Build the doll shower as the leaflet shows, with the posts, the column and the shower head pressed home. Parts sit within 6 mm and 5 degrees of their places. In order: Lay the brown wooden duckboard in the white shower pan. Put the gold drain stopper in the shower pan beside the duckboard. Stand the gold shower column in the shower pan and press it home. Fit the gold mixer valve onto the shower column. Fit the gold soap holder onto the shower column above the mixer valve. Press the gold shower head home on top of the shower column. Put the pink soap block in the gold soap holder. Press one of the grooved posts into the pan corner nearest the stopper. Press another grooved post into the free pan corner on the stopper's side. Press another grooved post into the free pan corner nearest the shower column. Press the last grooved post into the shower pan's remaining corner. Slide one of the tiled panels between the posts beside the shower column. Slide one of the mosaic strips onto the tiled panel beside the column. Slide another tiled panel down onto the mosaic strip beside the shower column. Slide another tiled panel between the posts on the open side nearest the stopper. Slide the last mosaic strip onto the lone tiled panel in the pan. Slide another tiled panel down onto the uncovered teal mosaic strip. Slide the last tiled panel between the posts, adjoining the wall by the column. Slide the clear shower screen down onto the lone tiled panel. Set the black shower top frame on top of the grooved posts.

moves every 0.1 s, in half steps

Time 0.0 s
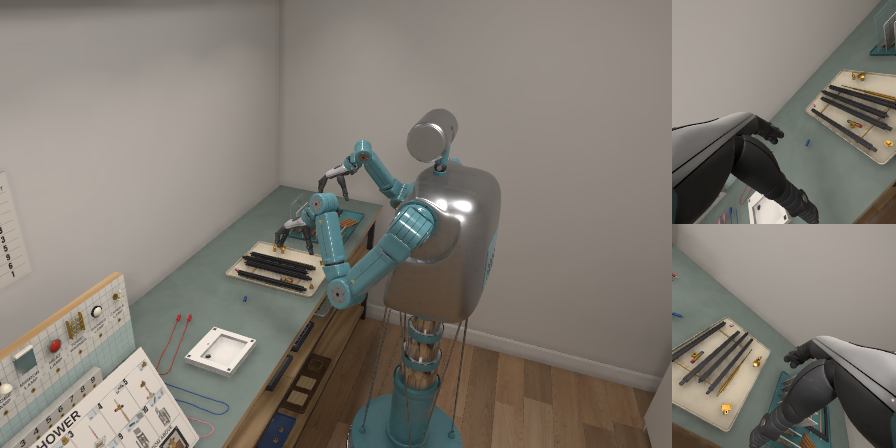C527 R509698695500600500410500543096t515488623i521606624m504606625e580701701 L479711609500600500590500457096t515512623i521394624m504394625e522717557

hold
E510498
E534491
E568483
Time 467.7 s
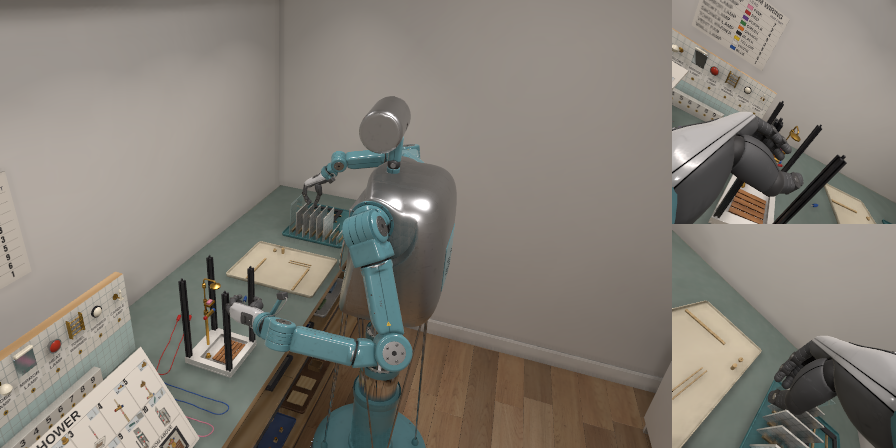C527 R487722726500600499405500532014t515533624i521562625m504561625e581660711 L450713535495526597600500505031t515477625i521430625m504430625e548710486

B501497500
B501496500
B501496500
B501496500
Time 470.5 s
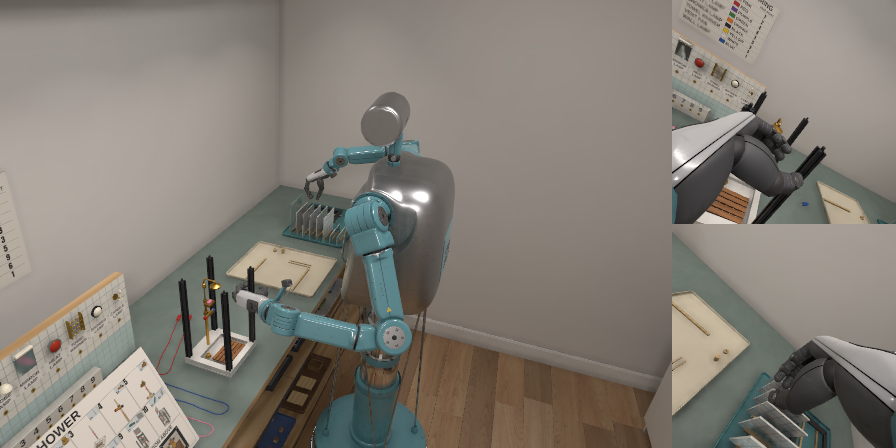C527 R489722740500600499405500532014t515533624i521562625m504561625e582660725 L452713549495526597600500505031t515477625i521430625m504430625e550710500

B501498500
B500498500
B500498500
B501498500
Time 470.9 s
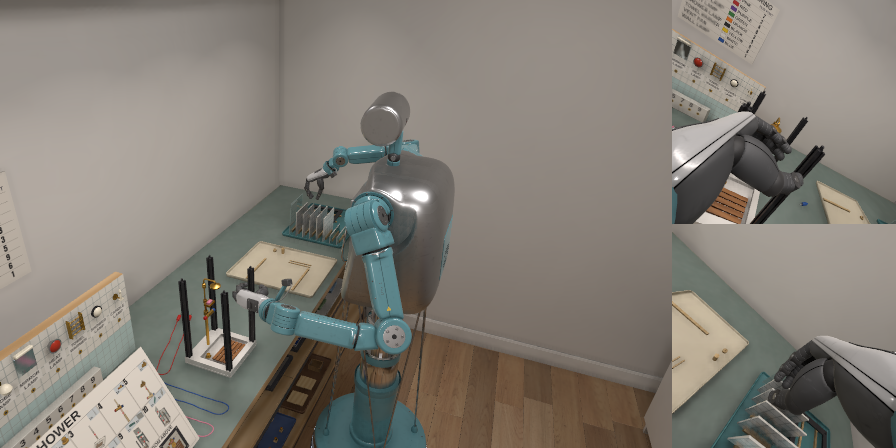C527 R489722741500600499405500532014t515533624i521562625m504561625e582660726 L452713550495526597600500505031t515477625i521430625m504430625e550710501

hold
B500499500
hold
hold
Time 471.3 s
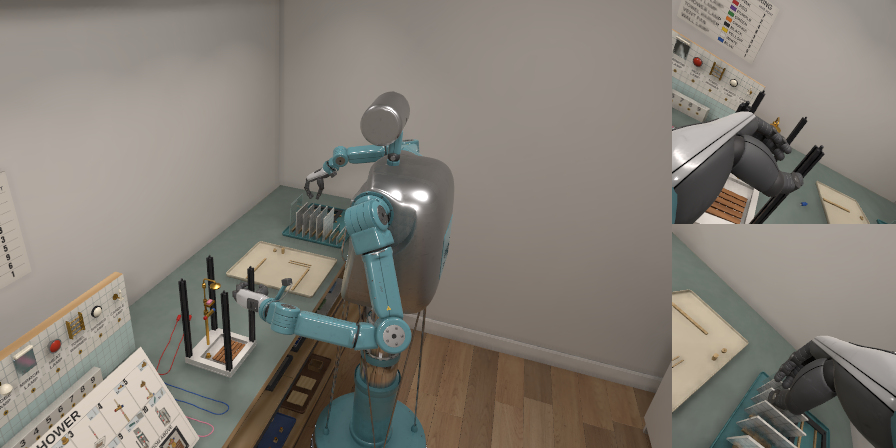C527 R489722741500600499405500532014t515533624i521562625m504561625e582660726 L452713550495526597600500505031t515477625i521430625m504430625e550710502

B500498500
B501496500
B502494500
B502492500
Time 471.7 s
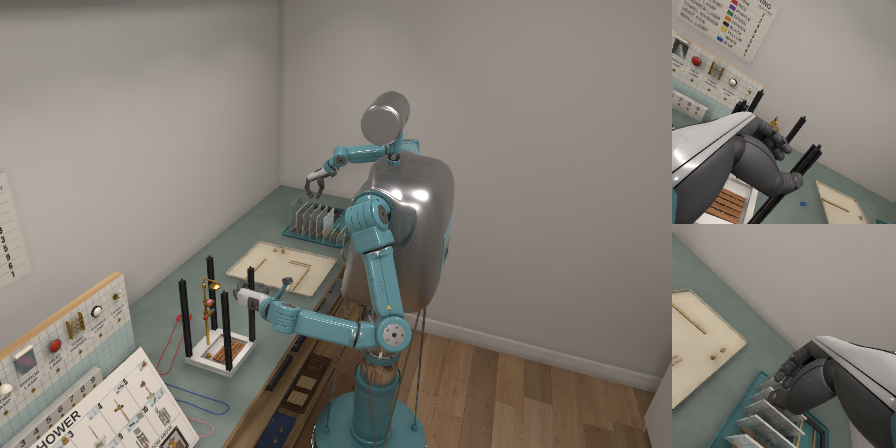C527 R489722743500600500405500532014t515533624i521562625m504561625e583660728 L452713552495526597600500505031t515477625i521430625m504430625e550710503

B502492500
B502493500
B501495500
hold
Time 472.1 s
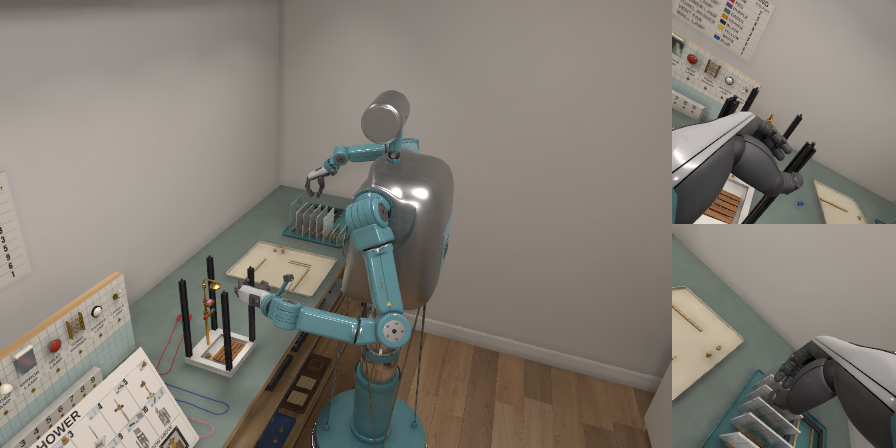C527 R489722746500600499405500532014t515533624i521562625m504561625e583660731 L452713555495526596600500505031t515477625i521430625m504430625e550710506

hold
B501499500
B501498500
B501497500
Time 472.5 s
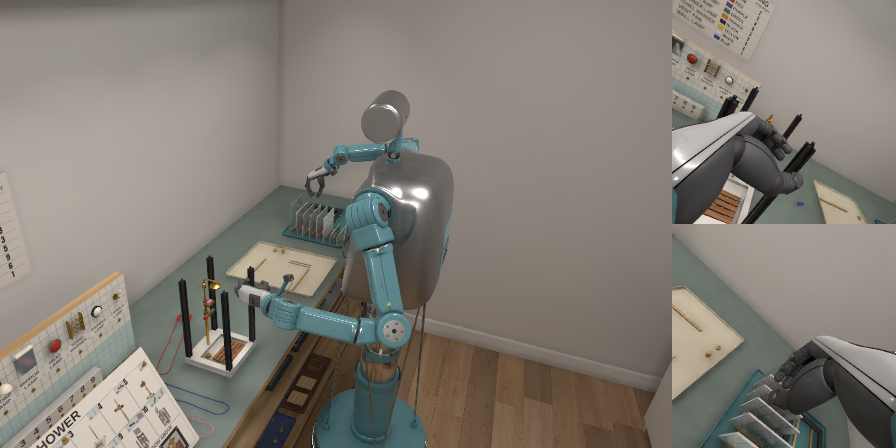C527 R489722747500600500405500532014t515533624i521562625m504561625e583660732 L452713556495526597600500505031t515477625i521430625m504430625e550710507

B501497500
B501496500
B501496500
B501495500
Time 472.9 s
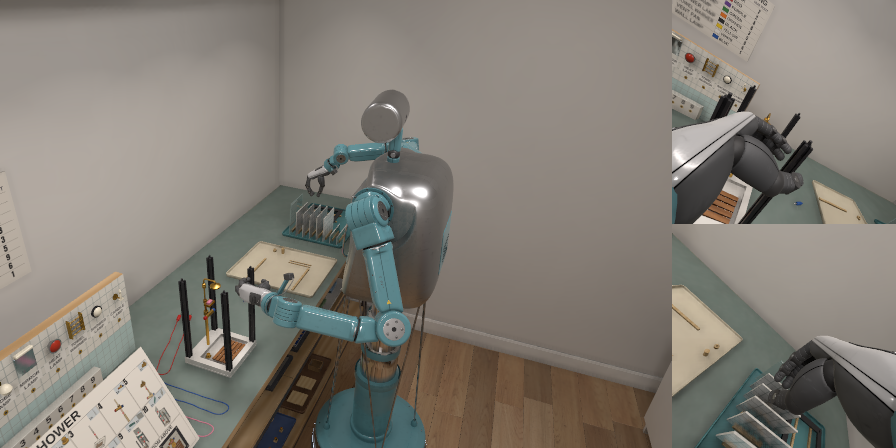C527 R489722748500600499405500532014t515533624i521562625m504561625e583660734 L452713557495526597600500505031t515477625i521430625m504430625e550710509

B501495500
B501495501
B501496501
B501496500
